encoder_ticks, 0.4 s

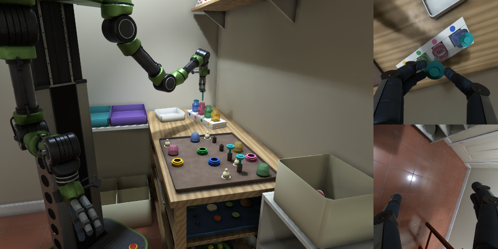R joints 14 -12 117 0 -103 0, 470 -319 856, 66 -17 -73, 71 -18 68, 126, tips 0 -75 146, 12 74 147, -12 74 147. L joints 79 38 80 -20 -84 -152, 168 858 1021, 0 -1 -100, -36 93 -1, 30, tips 0 23 145, 12 -24 146, -12 -24 146. Torso joints 644. Base. Camera 994 -642 1350, -51 80 -32, 84 54 0
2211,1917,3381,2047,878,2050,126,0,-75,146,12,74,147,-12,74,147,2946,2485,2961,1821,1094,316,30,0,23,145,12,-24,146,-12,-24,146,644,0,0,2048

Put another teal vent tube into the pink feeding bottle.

2211,1918,3381,2047,879,2050,126,0,-75,146,12,74,147,-12,74,147,2959,2495,2921,1825,1130,322,16,0,15,143,12,-16,144,-12,-17,145,644,0,0,2048
